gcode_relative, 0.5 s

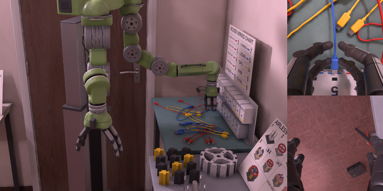R 297 -617 265, 0 0 -100, 100 7 0, 126, tips 18 -74 147, 18 74 147, -18 74 147, -18 -74 147. L 511 374 54, 0 0 -100, -43 90 0, 8, tips 19 12 147, 18 -12 147, -18 -14 147, -18 13 147. Base. Camera 847 -1629 918, -33 87 -37, 93 36 1

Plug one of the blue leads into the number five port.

T2 G91 G1 X11.0 Y4.8 Z-0.8 A-0.1 B0.5 C0.0 S8.2
T2 M100 (middle) 0.0 1.0 0.0
T2 M100 (ring) 0.0 -1.2 -1.2
